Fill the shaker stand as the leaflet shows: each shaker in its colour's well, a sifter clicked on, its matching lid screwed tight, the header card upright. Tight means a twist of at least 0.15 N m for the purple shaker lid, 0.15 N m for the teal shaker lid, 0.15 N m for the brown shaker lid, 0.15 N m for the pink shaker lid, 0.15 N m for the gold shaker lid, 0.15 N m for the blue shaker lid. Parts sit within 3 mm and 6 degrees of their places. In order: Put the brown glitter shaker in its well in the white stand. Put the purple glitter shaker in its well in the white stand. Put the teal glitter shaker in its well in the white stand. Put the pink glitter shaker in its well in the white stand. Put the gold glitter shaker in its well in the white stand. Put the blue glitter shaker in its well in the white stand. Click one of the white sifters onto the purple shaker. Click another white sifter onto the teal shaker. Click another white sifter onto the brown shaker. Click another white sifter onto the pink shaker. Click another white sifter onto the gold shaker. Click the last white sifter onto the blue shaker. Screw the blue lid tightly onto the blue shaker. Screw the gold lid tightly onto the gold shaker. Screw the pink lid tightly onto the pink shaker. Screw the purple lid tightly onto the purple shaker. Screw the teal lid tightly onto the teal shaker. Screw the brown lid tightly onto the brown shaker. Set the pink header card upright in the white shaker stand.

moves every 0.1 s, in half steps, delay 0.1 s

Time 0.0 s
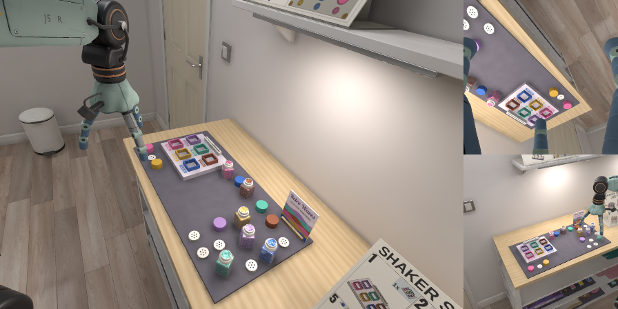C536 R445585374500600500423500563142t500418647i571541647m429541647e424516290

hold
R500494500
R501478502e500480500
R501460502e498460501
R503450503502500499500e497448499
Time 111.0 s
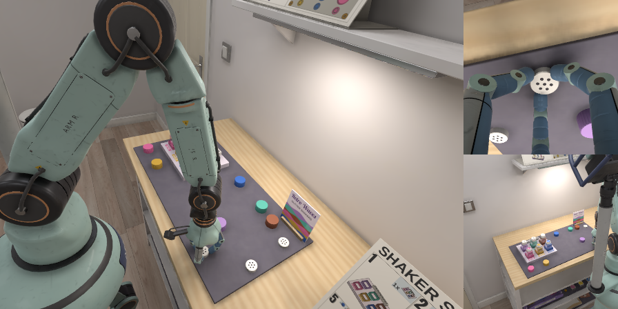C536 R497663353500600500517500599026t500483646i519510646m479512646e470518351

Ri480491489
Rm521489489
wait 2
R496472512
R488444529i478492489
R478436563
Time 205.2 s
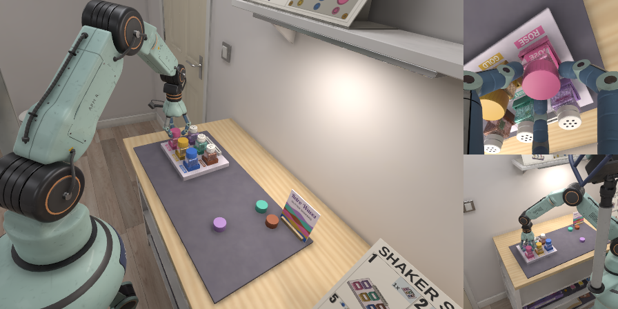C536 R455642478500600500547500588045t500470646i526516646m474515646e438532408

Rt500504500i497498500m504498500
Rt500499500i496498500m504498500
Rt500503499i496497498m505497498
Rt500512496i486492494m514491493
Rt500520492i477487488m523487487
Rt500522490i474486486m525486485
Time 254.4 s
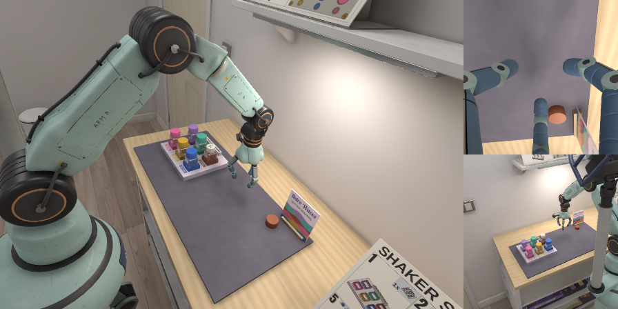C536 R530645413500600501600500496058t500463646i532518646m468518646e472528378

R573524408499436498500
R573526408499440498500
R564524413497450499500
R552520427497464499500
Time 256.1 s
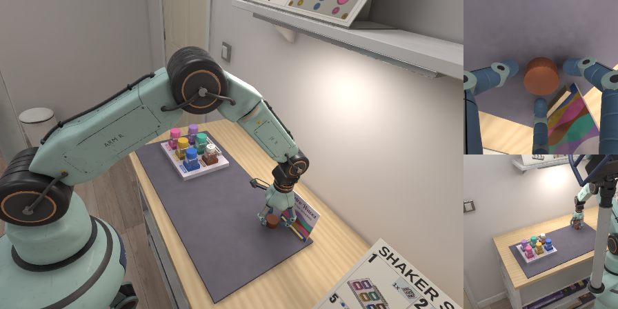C536 R553660385500600500585500553058t500463646i532518646m468518646e489541365

hold
hold
Rt500504500i496498500m504498500
hold
Ri496498500m504498500
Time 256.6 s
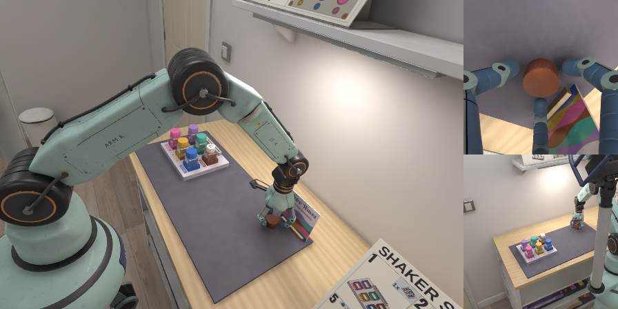C536 R553661385500600500585500553054t500465646i531517646m469518646e489541366

Rt500504500i496498500m504498500
Ri496498500m504498500
Rt500503500i496498500m504498500
Rt500504500i496498500m504498500
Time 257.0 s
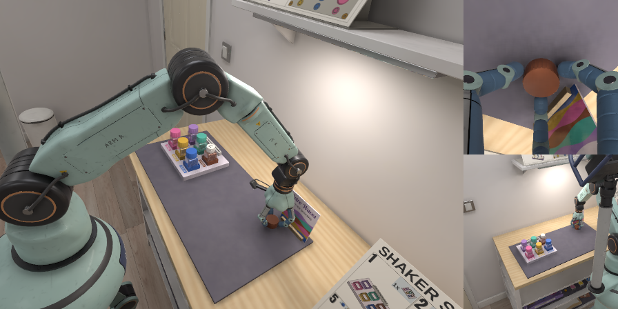C536 R553661385500600500585500553044t500470646i526515646m474515646e489541366

Ri496498500m504498500
Rt500501500i499500500m501499500
Rt500504498i493496497m507496497
Rt500510496i485491493m515491493
Rt500515494i480488490m520488490
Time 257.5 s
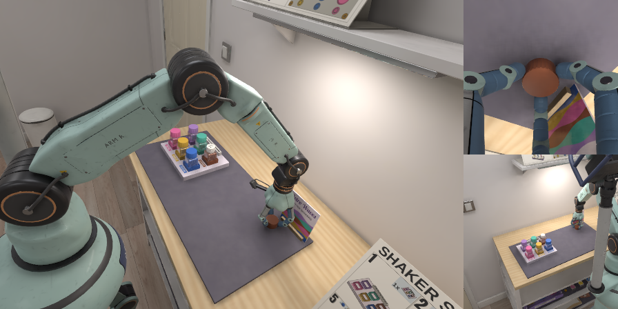C536 R553661385500600500585500553039t500472646i524514646m476514646e489541366

hold
Ri481490491
hold
Ri481491491
hold
R500484500
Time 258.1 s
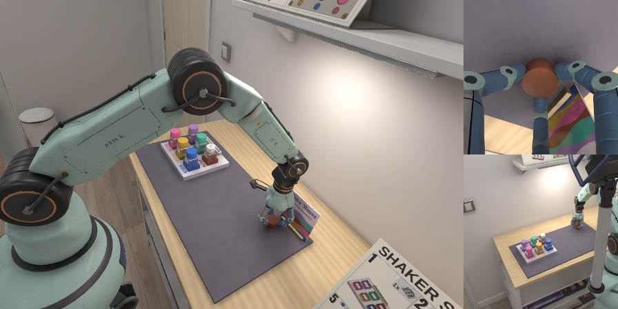C536 R553661385500600500585500553036t500473646i523512646m478513646e489541366

R503456501
R503426501498490501500
R500402500498472501500
R502386499500456500500
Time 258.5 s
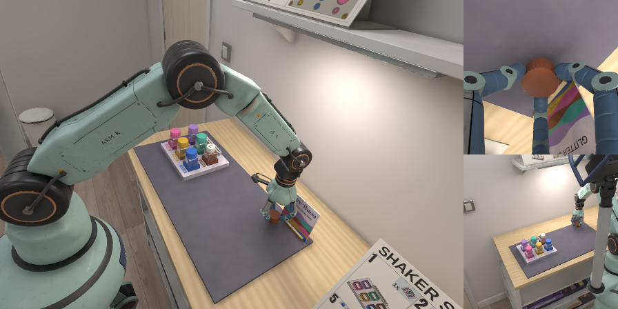C536 R553652385500600500583500556036t500473645i523512646m478513646e486537365

R504378498500444500500
R504378500498436501500
R503380503499430503500
R492392516499424503500
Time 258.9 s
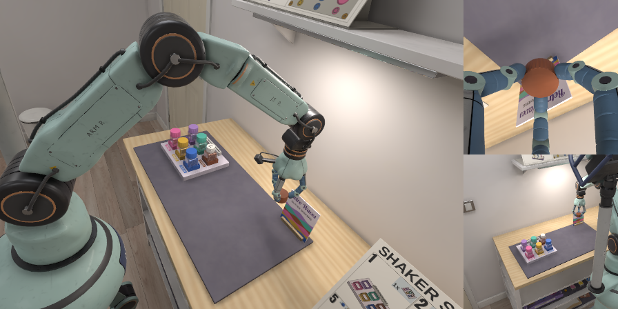C536 R554626385501600500555500584036t500473645i523512646m478513646e478526362

R473412535500422500500
R454442556500422500500
R439476572499422503500
R434500583499420503500
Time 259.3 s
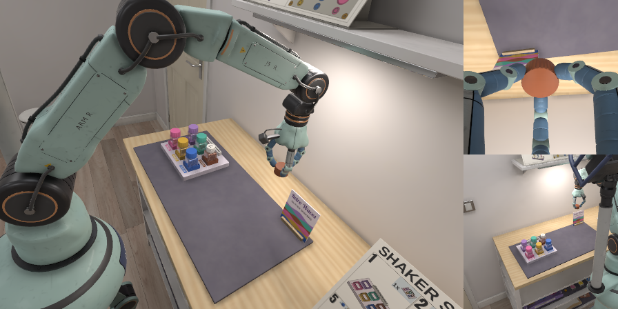C536 R548607392501600500500500600036t500473645i523512646m478513646e470520362

R438506586500422500500
R438506581500422500500
R435506580501422502500
R435506578501422502500
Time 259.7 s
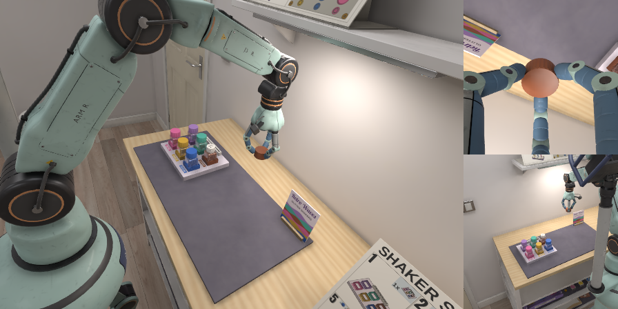C536 R534607410501600499444501583036t500473645i523512646m478513646e462517368

R432506577501422502500
R431506580501422502500
R432506582501422502500
R431506586501422502500
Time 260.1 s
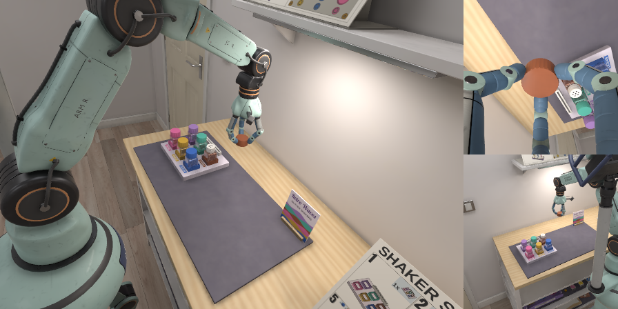C536 R519608427500600499407501537036t500473645i523512646m478513646e457516374

R428504588501424502500t500515494m517489491
R426510588501424502500
R428522588502428499500
R444550568503434501500
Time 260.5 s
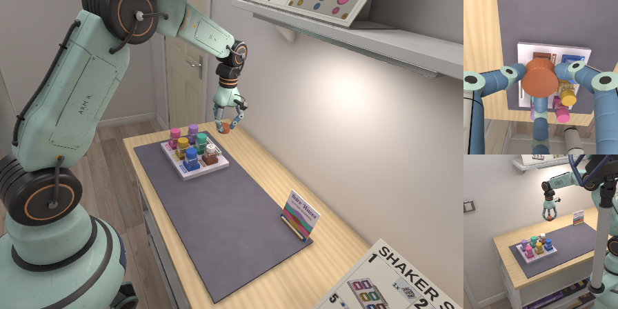C536 R504610446500600499402500479036t500473645i523512646m478513646e452518383

R469586541501440502500
R493600516501454502500
R503592503502474499500
R504562498502488499500
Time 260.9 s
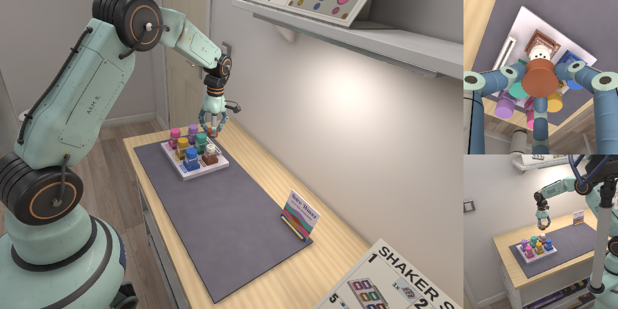C536 R496626456500600499421499439036t500473645i523512646m478513646e453524392

R501528497
hold
hold
hold
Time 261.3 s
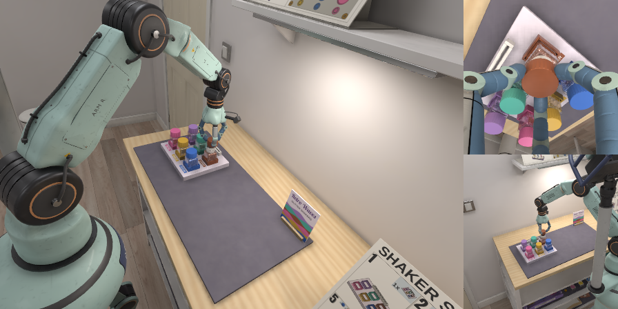C536 R496634456500600499424500435036t500473645i523512646m478513646e455527394

R499502503497500503500
R498506505493500509500
R497508508488500513500
R499510507488500513500
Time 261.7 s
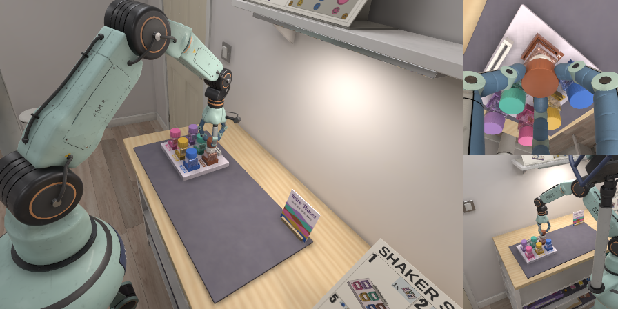C536 R496635456497600497424496435036t500473645i523512646m478513646e456529396

R500512504490500513500
R498508501495500509500
R493504499
R490500496504500494500
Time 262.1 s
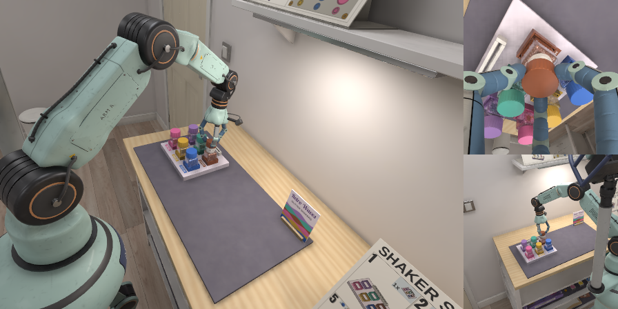C536 R495637457488599490425484436036t500473645i522512645m478513646e459535400

R491502493511500485500
R493506494515500483500
R495506498512500487500
R498508501508500493500
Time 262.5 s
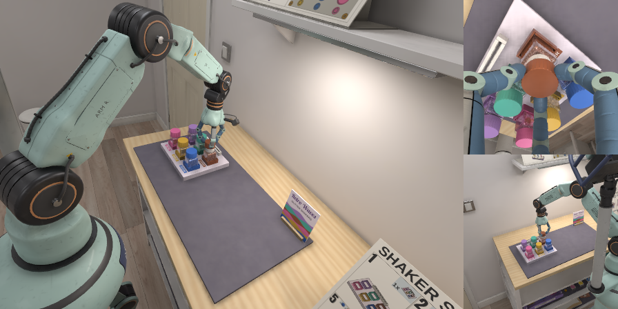C536 R494637456496600496424495435036t500473645i522512645m478513646e455529396

R501510502
R501512502
R500512500
R500510500
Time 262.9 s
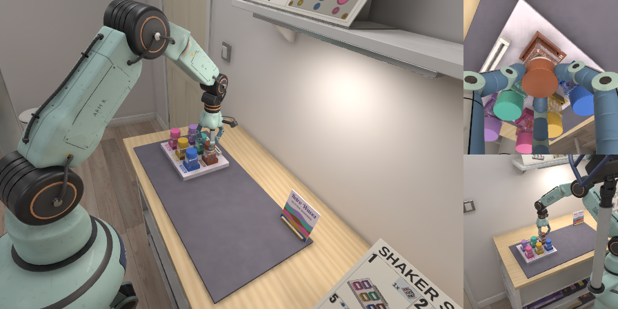C536 R494639456500600500424500435036t500473645i522512645m478513646e455528396

hold
hold
hold
R499502503500546500500i483490492
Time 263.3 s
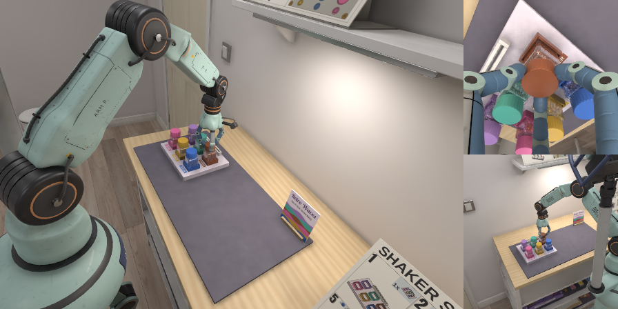C536 R494640456500600500424500435036t500473645i522512645m478513646e455529396

R502502504500592500500
R502502504500610500500
R502502504500610500500
R502502506500610500500
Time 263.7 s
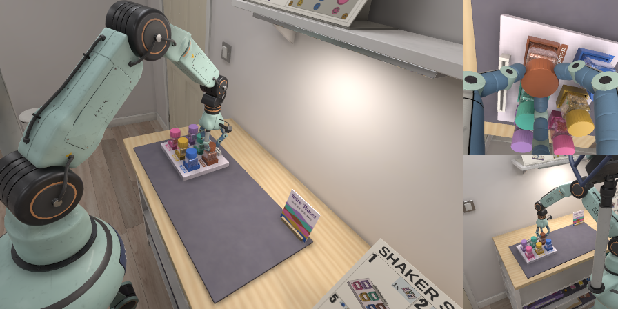C536 R494641457500600500401500483036t500473645i523512645m478513646e455529396

R504502505501610502500
R503502503501610502500
R505502502500610500500
R504502500500608500500i482492493m516488492
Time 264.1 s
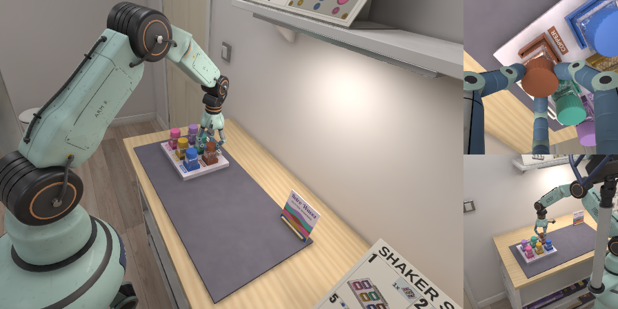C536 R495641457499600500421500561036t500473645i523512645m478513646e456530397

R504502500502610499500
R506502498502610499500
R506502498500610500500
R505502496500610500500
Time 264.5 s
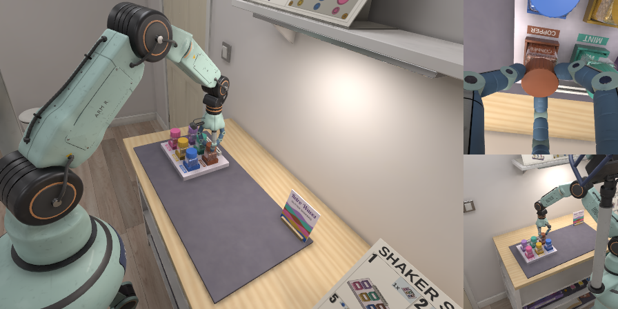C536 R495641457500600500490500600036t500473645i523512646m478513646e456530397

R505502496502610499500
R504502494502610499500
R501502493500610500500
R502502495500610500500
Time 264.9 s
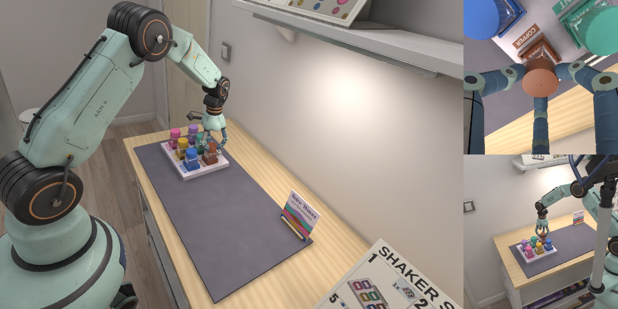C536 R496641456500600500567500575036t500473645i523512646m478513646e456529396

R500502496500610500500
R500502494500610500500
R498502494499610498500
R496502495499610498500
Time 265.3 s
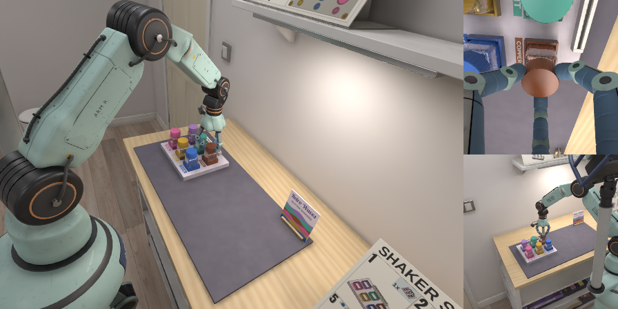C536 R495641455500600501600500502036t500473645i523512646m478513646e456529395

R496502495500608500500
R496502495498610501500
R497502497498610501500
R496502500500608500500
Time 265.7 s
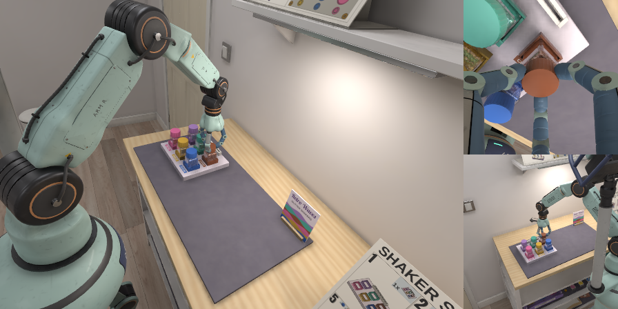C536 R495641455500600500569500428036t500473645i523512646m478513646e455528395

R494502500500608500500
R494502502498610501500
R496502502498602501500
R496502502498564501500
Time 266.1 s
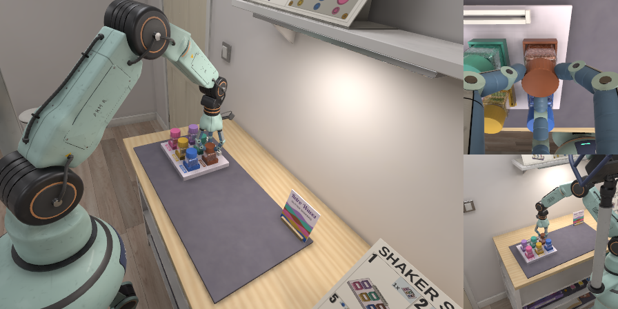C536 R494641455501600500494500400036t500473645i523512646m478513646e455528396

R496502500498524501500
R497502499
hold
R500500500500500500500
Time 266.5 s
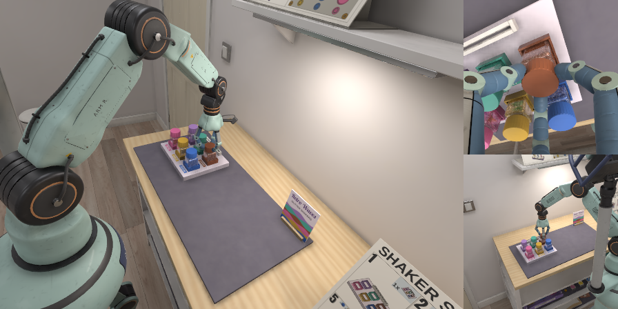C536 R494641456501600500466500406036t500473645i523512646m478513646e455529396

hold
hold
hold
R498500501501498502500t500513495i484492493m514490493
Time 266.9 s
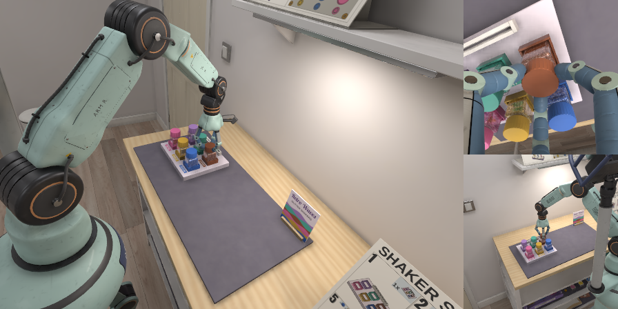C536 R494641456501600500466500406036t500473645i523512646m478513646e455529396

R498502501501494502500t500505499i493497498m506495498
R499502498498494501500t500499500i501500500m499500500
R499502498498494501500t500497500i503501500m498502500
R498502501500492500500t500496500i504502500m497503500
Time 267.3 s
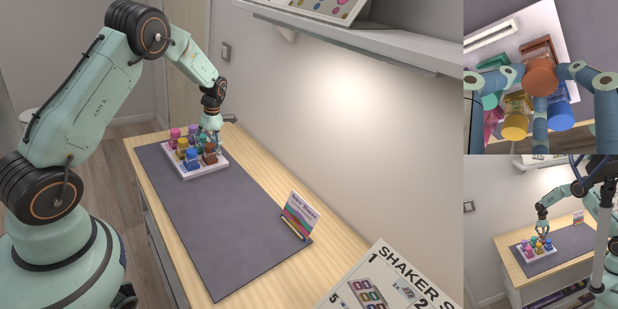C536 R494641456500600499469500405039t500471646i524513646m476513646e455529396

R498502501500482500500i503502500m497502500
R500500500500452500500t500498500
R502500499500420500500t500500499
R502500499500406500500t500501500
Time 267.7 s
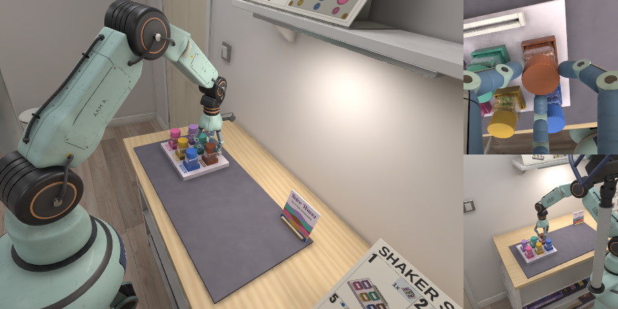C536 R493641456501600500495500400047t500468646i527515646m473515646e455529396

R500500500500404500500t500501500
R501500502500404500500
R503500501500404500500
R503500501500404500500
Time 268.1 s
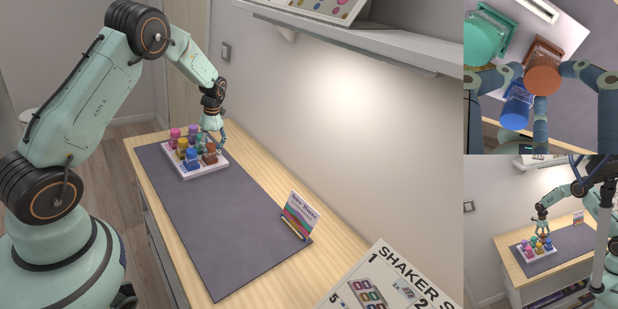C536 R494641456501600500563499422046t500469646i528516646m473515646e455529396

R501500502500404500500
R500500500500402500500
R502500499498404501500t500499500i502501500m498502500
R502500499498404501500t500498500
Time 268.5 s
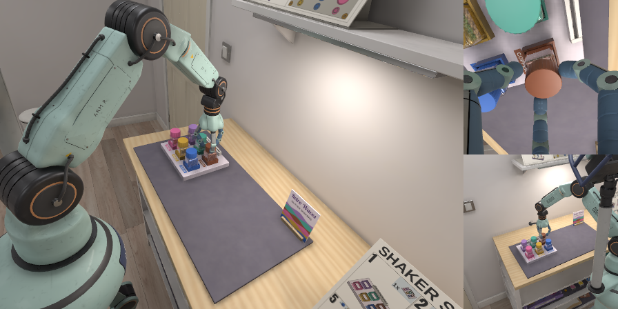C536 R494641456501600500599499484046t500469646i528515646m473515646e455529396

R503502501500404500500t500497501m498502500
R503502501500404500500m498501500
R503500501500410500500i501501501
R503500501500442500500
